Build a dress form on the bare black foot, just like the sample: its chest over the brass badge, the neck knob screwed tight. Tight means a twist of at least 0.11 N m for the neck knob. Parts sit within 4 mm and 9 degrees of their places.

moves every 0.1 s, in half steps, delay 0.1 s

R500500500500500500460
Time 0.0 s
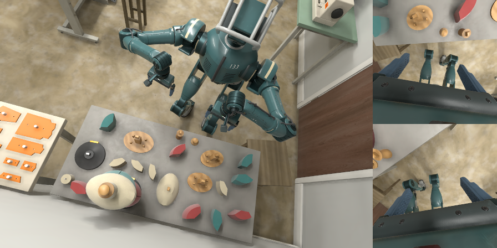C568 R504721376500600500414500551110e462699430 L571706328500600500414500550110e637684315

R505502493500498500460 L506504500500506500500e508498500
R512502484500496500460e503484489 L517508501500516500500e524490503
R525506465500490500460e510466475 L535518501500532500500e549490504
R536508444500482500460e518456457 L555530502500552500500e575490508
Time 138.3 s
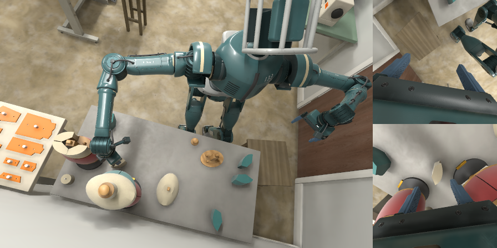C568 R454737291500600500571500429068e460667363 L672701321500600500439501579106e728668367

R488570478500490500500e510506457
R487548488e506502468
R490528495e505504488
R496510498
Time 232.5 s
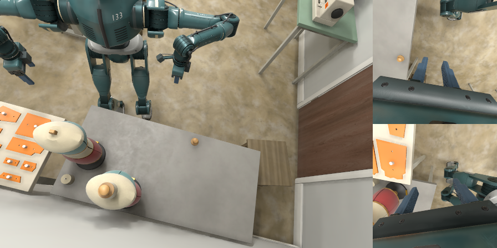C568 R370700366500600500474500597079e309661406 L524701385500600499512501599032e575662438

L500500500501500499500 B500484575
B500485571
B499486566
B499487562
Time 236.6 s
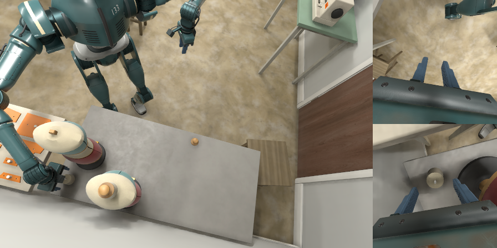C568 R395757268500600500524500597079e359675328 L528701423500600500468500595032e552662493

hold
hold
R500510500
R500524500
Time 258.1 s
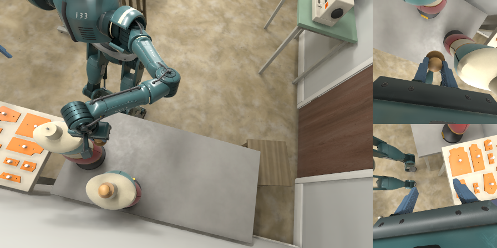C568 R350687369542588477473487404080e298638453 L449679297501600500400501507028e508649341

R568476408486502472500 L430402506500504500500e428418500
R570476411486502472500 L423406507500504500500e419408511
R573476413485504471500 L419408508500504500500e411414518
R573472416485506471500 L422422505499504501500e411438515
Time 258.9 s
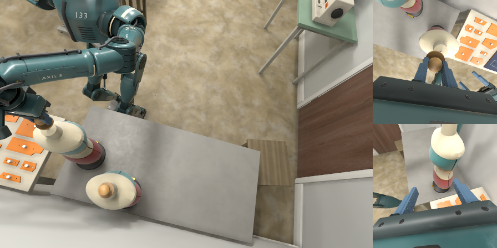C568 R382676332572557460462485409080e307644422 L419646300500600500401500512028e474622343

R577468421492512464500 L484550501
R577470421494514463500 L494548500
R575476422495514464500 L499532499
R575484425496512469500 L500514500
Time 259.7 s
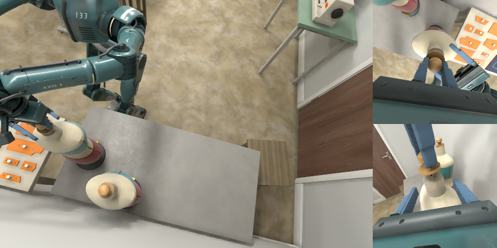C568 R415668300582521446445500416080e330659395 L417656299501600500401501513028e474626340

R524506484500502500460
R510504494500502500460
R503502497500500500460
R500500500500500500460
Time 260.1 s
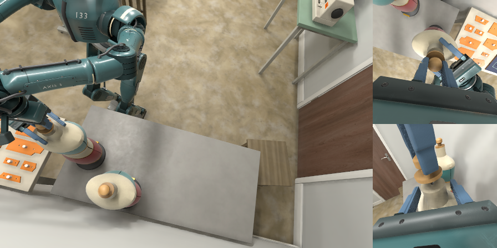C568 R420670297582521446445501417058e337661391 L416655299500600500401500513028e474626340

R500500500500500500460
R500500500500500500460
R500500500500500500490
R500500500500500500490
R500500500500500500490
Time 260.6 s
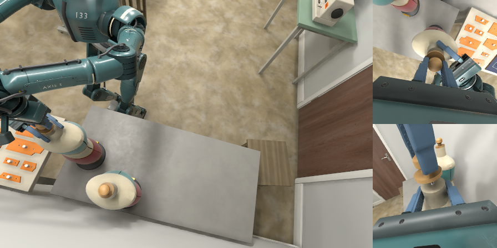C568 R420670297582521446445501417048e337660391 L416655299500600500401500513028e474626340

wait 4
L500502500
L499504499
L499508499
L499510499
L500512500
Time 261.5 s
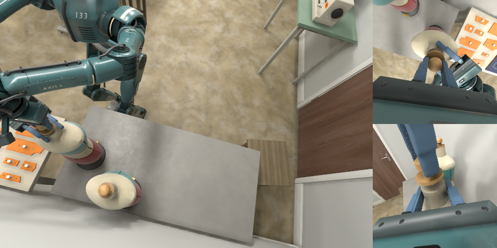C568 R420670297582521446445501417048e337660391 L416657299500600500401500513028e474626340

L500510500
L500510500
L499512501
L499510501
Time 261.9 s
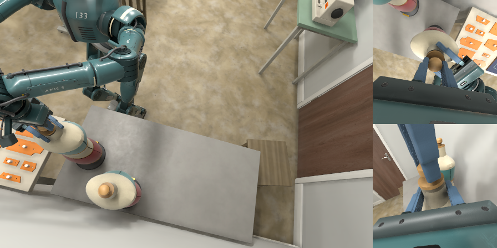C568 R420670297582521446445501417048e337660391 L416659299501600500401501512028e475628340

hold
hold
hold
L500500500
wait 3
L500502500500548500500
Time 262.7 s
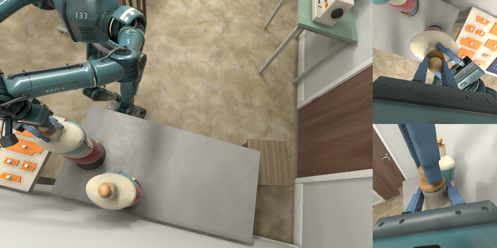C568 R420670297582521446445500417048e337660391 L416659299500600500401501512028e475628340

L500502500500594500500
L501504499500610500500e500508494
L501504499500610500500
L500502500500610500500
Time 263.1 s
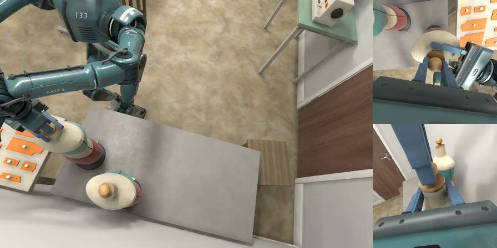C568 R420670297582521446445500417048e336660391 L416660299500600499422501563028e476629339

L500502500499612499500e497508494
L500502500499612499500
L500502500501610499500e499504499
L500502500501612499500e500494503
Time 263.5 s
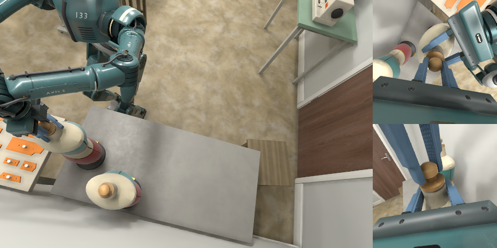C568 R420669297582521446445500417048e336661391 L416660299500600499494501600028e475631338

L500502500500612500500
L501502501500612500500e501504499
L500502500500610500500
L500502500500610500500e503494503
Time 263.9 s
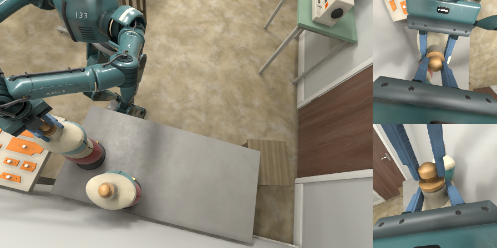C568 R420670297582521446445500417048e336661391 L416660299500600499578501563028e475632337

L500502500500610500500
L501502501499610499500e501502499
L501502501500612500500
L500502500500612500500
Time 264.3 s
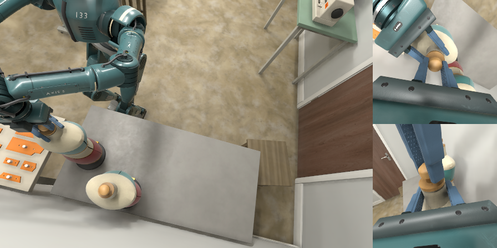C568 R420670297582521446445500417048e337660391 L416660299500600499600500495028e475631338

L500502500501604499500e499504499
L500502500501564499500
L501502501500522500515
L501502501500504500510
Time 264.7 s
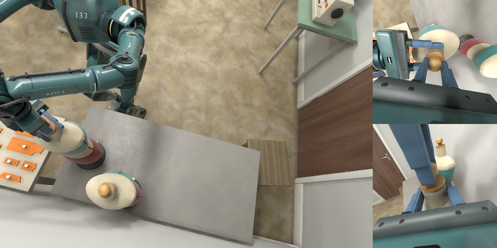C568 R420670297582521446445500417048e337660391 L416660299500600500573500431028e475633337

hold
hold
L500500500500490500500
L500500500500452500500
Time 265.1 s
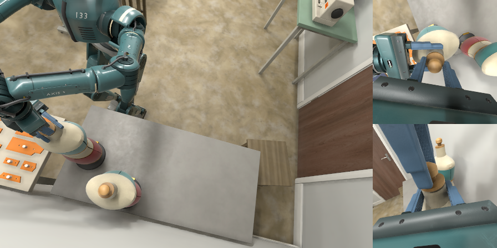C568 R420670297582521446445501417048e337660391 L416660300500600500573500431038e475633337

L500500500500412500500
L500500500500394500500e501490504
L500500500500390500500
L500500500499388501500
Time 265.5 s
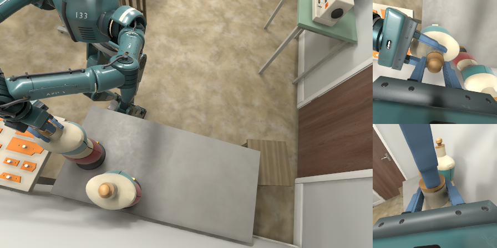C568 R420670297582521446445501417048e337660391 L416660300500600500598500479038e475632337

L500500500499388501500e503490506
L500500500500388500500
L500498500501388501500e501488507
L499500499501388501500
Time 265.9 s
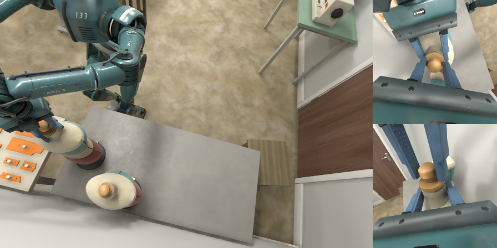C568 R420670297582521446445501417048e337661391 L416660300500600499581501559038e476630338

L500500500500390500500
L500500500500390500500e498488507
L500498500500388500500
L500498500500390500500
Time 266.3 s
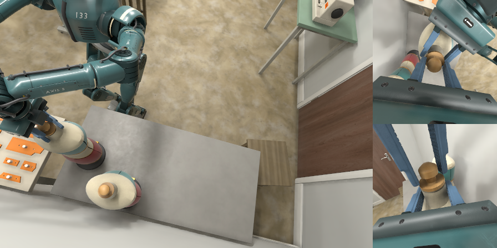C568 R420670297582521446445501417048e337661391 L416660299500600499510501599038e476628340

L500500500500390500500e501486507
L500500500500390500500
L500500503499388501500e502486509
L500502500499390501500
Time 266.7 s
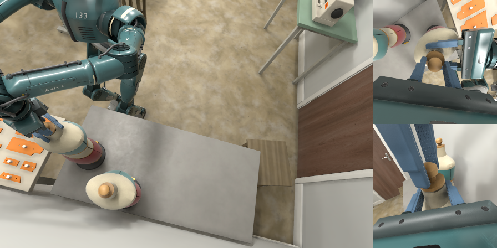C568 R420670297582521446445501417048e337660391 L416660299501600499426501567038e475624341

L500500500501390501500e498486510
L501500499501390501500
L500500500500390500500
L500502500500388500500e495486510
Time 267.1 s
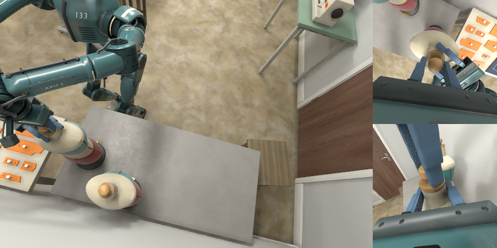C568 R420670297582521446445501417048e337660391 L416660299500600500400500501038e475622343

L500500500500388500500
L500498500500390500500
L500500500499388501500e497484511
L500500500499388501500e500490506
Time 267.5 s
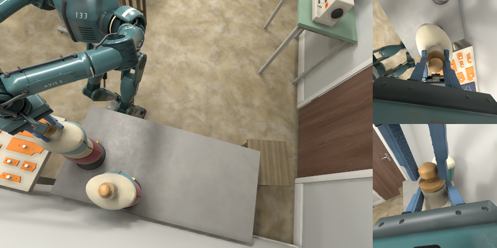C568 R420670297582521446445501417048e337661391 L416660299501600500433501426038e474620345

L500500500500396500500
L500502500500436500500
hold
L500500500
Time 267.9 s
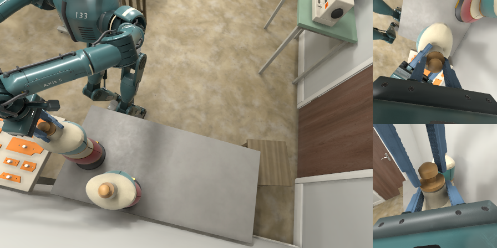C568 R420670297582521446445501417048e337660391 L416660299500600500496500400038e474618346

hold
L500500500500500500484
hold
hold
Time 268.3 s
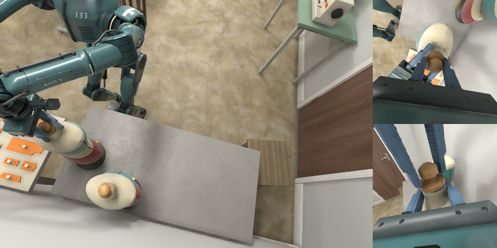C568 R420670297582521446445501417048e337660391 L416660299500600500498500400032e474618346

hold
hold
L500500500500500500492
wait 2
L500500500500548500500
L501500501501594499500
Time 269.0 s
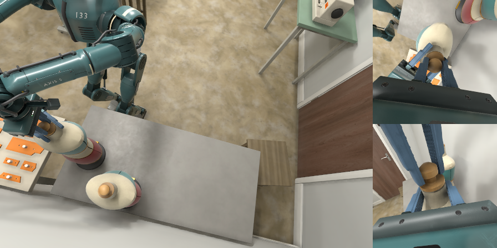C568 R420669297582521446445500417048e337660391 L416660299500600500493500400029e474618346

L501500501501610499500e505514490
L500500500500610500500
L499500501500610500500
L500500500501610499500e500512492
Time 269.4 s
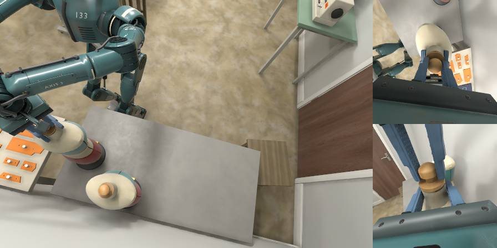C568 R420669297582521446445500417048e336660391 L416660299500600499422500437029e475621343

L500500500501612499500
L501500501500612500500e502510493
L501500501500610500500
L501500501501612499500
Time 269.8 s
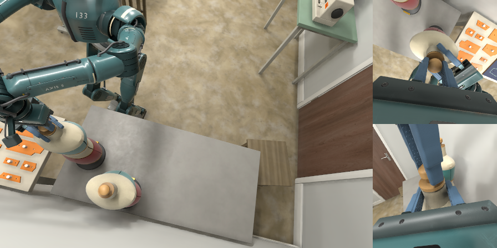C568 R420669297582521446445500417048e337660391 L416660299500600499403501525029e476625341

L501500501501612499500e502510493
L501500501501612499500
L501500501500612500500
L501500501500612500500e500508494
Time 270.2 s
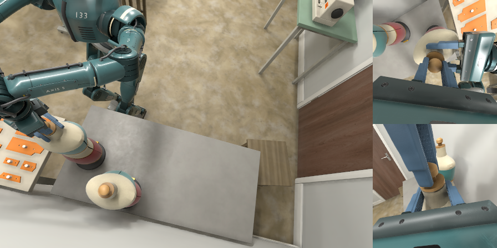C568 R420669297582521446445500417048e337660391 L416660299500600499446501584029e476627340

L501500501501610499500
L501498501500612497500
L500498500499612499500e499508496
L500500500500610500500
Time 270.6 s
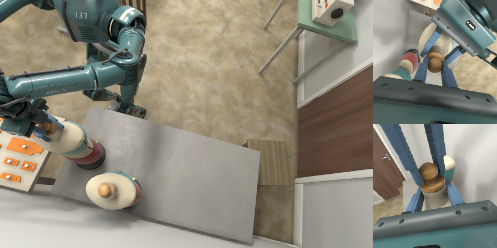C568 R420669297582521446445500417048e337660391 L416660299500600499536501593029e476630338

L500500500500610500500e500506497
L500500500500612500500
L500498500500612500500
L500498500500612500500e501498501
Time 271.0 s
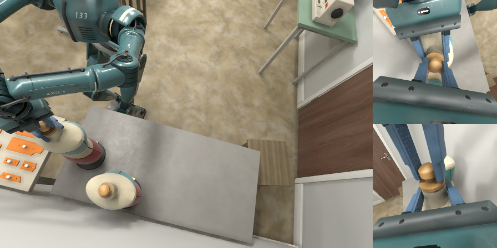C568 R420669297581521446445500417048e337660391 L416660300500600500593500536029e475632337

L500498500500612500500e503488506
L501498501500612500500
L501498501500610500500
L500500500500604500500e500506497
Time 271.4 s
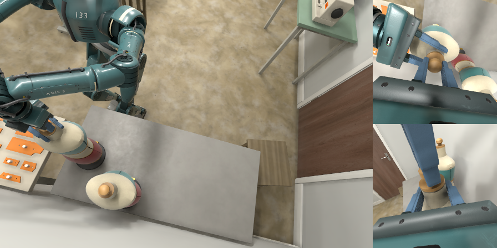C568 R420669297582521446445500417048e337660391 L416660300500600500594500465029e475631337

L500498500500566500500
L499498501500524500514
L500498500500504500510
L500500500
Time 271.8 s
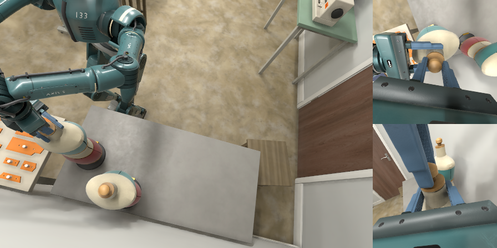C568 R419670297581521446445501417048e337660391 L416660300500600500572500431039e475632337

hold
L500500500500492500500
L500500500500452500500
L500500500500412500500e501492504
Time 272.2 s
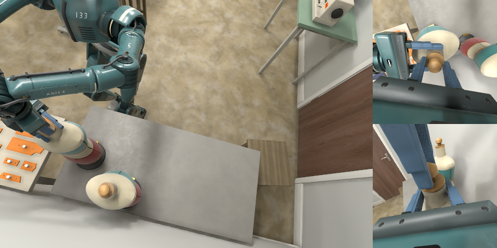C568 R420670297582521446445501417048e337660391 L416660300500600500582500443039e475632337

L500500500500394500500
L500498500499388501500e503490506
L500500500499388501500
L500500500501388501500e501488507
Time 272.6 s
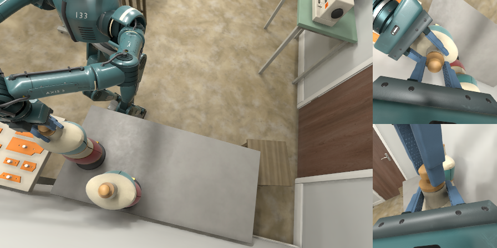C568 R420670297582521446445501417048e337660391 L416660300500600499599500511039e475631338

L499500499501390501500
L500500500500388500500
L500500500500388500500e500488506
L500500500500390500500
